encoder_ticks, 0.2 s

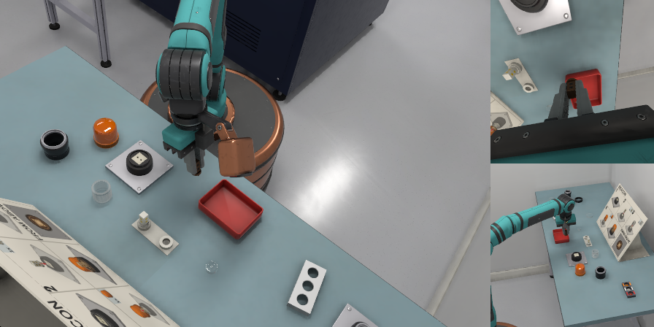R joints -45 3 95 9 77 -58, 497 481 107, -4 19 -98, -98 -18 0, 13. Camera 876 900 854, -49 -38 -78, -74 65 15
1540,2077,3124,2156,2920,1392,13

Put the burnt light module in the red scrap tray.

1510,2083,3134,2245,2845,1393,9
